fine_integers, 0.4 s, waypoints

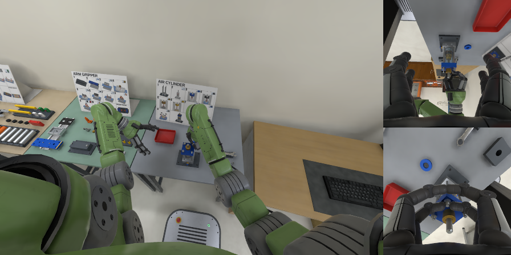R 494 45 149, 0 0 -100, -77 -64 0, 0, tips 18 -5 129, 18 4 129, -18 12 131, -18 -12 131. L 449 281 201, 0 -65 -76, 100 0 0, 126, tips 18 74 147, 18 -74 147, -18 -74 147, -18 74 147. Base. Camera 106 12 840, 58 8 -81, 14 -99 0
49370,4476,14885,28429,-13266,-31,0,1842,-543,12858,1842,432,12869,-1842,1191,13078,-1842,-1173,13068,44926,28061,20149,18181,18135,-6667,12610,1842,7400,14657,1842,-7407,14654,-1842,-7407,14654,-1842,7407,14654,0,0,0

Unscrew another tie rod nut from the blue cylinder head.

49915,5345,14914,31129,-4190,5,0,1842,1152,11412,1842,-2277,10399,-1842,-1906,10471,-1842,1936,10466,44938,28103,20128,18177,18133,-6678,12610,1843,7401,14657,1842,-7407,14654,-1842,-7407,14654,-1842,7409,14653,-2,5,3
